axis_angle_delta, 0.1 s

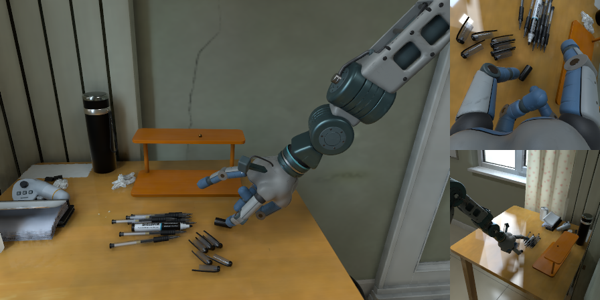R 639 226 41, 56 21 -80, 34 -94 0, 34, tips 0 -27 157, 93 0 158, 0 27 158, 24 0 99. Camera 316 686 422, 57 -72 -39, -78 -63 3

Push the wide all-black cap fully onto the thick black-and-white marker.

position: 0.6 0.3 -1.3; rotation: 0.61 -0.79 -0.04 0.1; thumb: 0.0 0.0 0.0; index: 0.0 0.0 0.0; middle: 0.0 0.0 0.0; ring: 0.0 0.0 0.0
